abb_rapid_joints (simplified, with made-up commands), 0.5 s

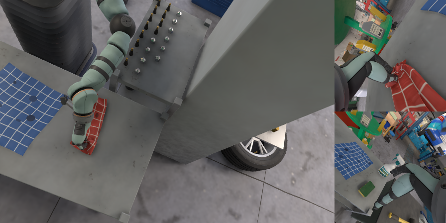R joints 141 44 -91 110 -110 93 -114, 404 23 1200, 0 0 -100, 100 0 0, 81, tips 13 -10 103, 18 89 104, 3 90 105. L joints 47 66 -38 68 63 -59 41, 617 525 898, 5 23 -97, -98 -19 -9, 0, tips 11 -27 105, 15 -41 105, 4 -40 106. Torso joints 251. Camera 775 655 1765, -43 11 -90, -33 90 27
T_ROB_R: MoveAbsJ [141.4,44.5,-90.9,109.8,-110.1,93.0,-113.5], v10, fine, tool0;
T_ROB_R: g_MoveTo 80.6;
T_ROB_R: Set_thumb [12.6,-10.3,103.3];
T_ROB_R: Set_index [17.8,89.0,104.3];
T_ROB_R: Set_middle [3.4,89.6,105.3];
T_ROB_L: MoveAbsJ [47.1,65.9,-37.7,68.0,62.8,-59.0,40.7], v10, fine, tool0;
T_ROB_L: g_MoveTo 0.2;
T_ROB_L: Set_thumb [11.3,-27.4,105.4];
T_ROB_L: Set_index [15.2,-40.6,104.8];
T_ROB_L: Set_middle [4.2,-39.8,105.8];
Set_torso [250.7];

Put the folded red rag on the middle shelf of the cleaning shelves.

T_ROB_R: MoveAbsJ [141.4,44.5,-90.8,109.8,-110.1,93.1,-113.5], v10, fine, tool0;
T_ROB_L: MoveAbsJ [50.1,65.4,-37.8,65.3,68.4,-63.7,37.6], v30, fine, tool0;
T_ROB_L: g_MoveTo 39.3;
T_ROB_L: Set_thumb [12.9,-13.6,104.5];
T_ROB_L: Set_index [17.8,-64.5,105.1];
T_ROB_L: Set_middle [3.5,-64.5,105.8];
